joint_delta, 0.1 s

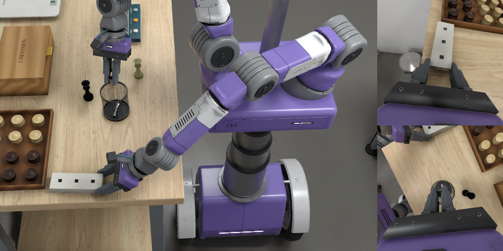R joints 70 -16 -32 138 30 39 68, 47 -460 162, 38 -10 -92, -26 -97 0, 12. L joints -59 90 -4 55 62 23 90, 301 -491 21, -5 -74 -67, -100 7 0, 49. Torso joints 291. Camera 1017 -335 1251, -59 6 -81, 6 100 3

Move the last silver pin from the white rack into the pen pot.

R505505474498500510473488 L501500501500500500499490
